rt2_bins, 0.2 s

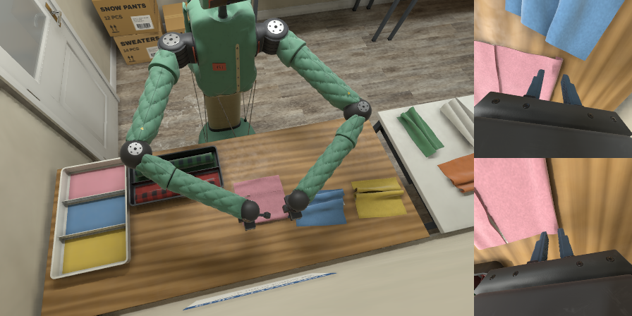R 862 -53 62, 0 0 -100, 100 0 0, 20. L 862 161 62, 0 0 -100, 100 1 0, 34. Base. Camera 1080 -156 1272, -42 9 -90, 21 98 1

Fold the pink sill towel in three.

0 111 129 128 128 128 128 172 110 128 129 128 128 128 161 128 128 128
